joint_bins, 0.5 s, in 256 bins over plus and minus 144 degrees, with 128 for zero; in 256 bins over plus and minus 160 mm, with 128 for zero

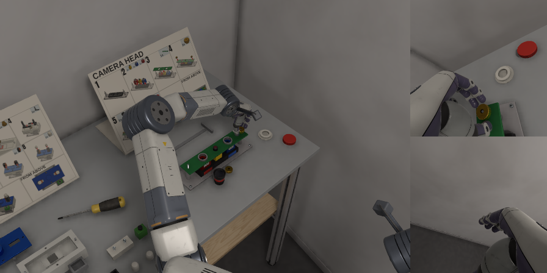R joints 117 13 -83 93 -100 96 -101, 519 42 275, 0 0 -100, 100 0 0, 96, tips 15 -12 123, 21 106 124, 4 106 125, -13 107 122, -28 104 102. L joints 4 120 -41 83 113 -29 24, 408 740 80, -1 0 -100, -75 -67 1, 30, tips 15 -24 125, 24 -69 126, 6 -69 126, -10 -40 64, -22 -39 59. Torso joints 606. Base. Camera -17 -206 1097, 21 67 -72, 95 -30 0

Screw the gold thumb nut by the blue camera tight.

128 128 128 128 128 128 128 255 128 128 128 128 128 128 128 128 128 128 128 128 128 128 128 105 139 136 126 126 114 180 79 128 128 128 128 128 128 128 128 128 128 128 129 128 128 128 128 128 128 128
